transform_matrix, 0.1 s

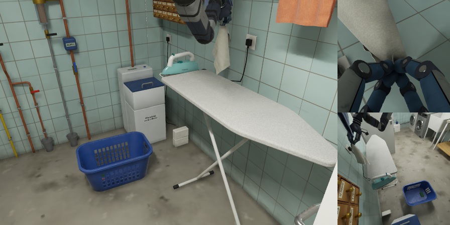R 582 285 1235, 64 32 -70, 65 25 71, 5, tips 0 -10 147, 10 0 147, -1 11 147, -3 0 144. Base. Camera -662 -754 1466, 54 70 -47, 79 -62 -2
matrix: -0.404 0.652 0.642 0.582 0.914 0.254 0.318 0.285 0.044 0.715 -0.698 1.235; gripper: 0.005; thumb: 0.000 -0.010 0.147; index: 0.010 0.000 0.147; middle: -0.001 0.011 0.147; ring: -0.003 0.000 0.144
base: 0.000 0.000 0.000

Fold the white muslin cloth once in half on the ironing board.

gripper: 0.000; thumb: 0.000 0.005 0.138; index: -0.010 0.000 0.134; middle: 0.000 -0.009 0.135; ring: 0.010 0.000 0.136
